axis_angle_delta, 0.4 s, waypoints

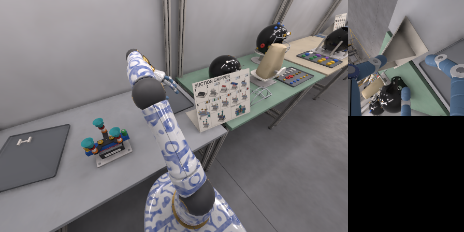R 526 -177 224, -39 -57 -72, 86 5 -51, 75, tips 0 -45 147, 40 23 147, -40 23 147. Base. Head -30 47. Camera 9 111 657, 59 -34 -73, -50 -87 0

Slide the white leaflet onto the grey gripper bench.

position: -4.6 -5.5 0.4; rotation: -0.80 -0.11 -0.59 7.4; gripper: 5.8; thumb: 0.0 0.6 0.0; index: -0.8 -0.4 -0.1; middle: 0.7 -0.4 0.0
